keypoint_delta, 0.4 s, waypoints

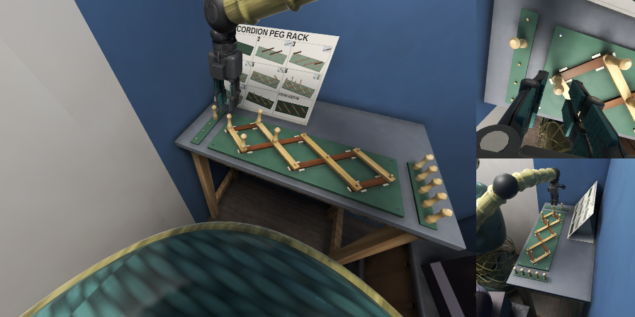R -34 316 504, 0 100 0, 91 0 -42, 32. Base. Camera 434, 0 77 64, 100 0 0

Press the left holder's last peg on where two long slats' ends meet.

R451508562500500499500499499 B500500500
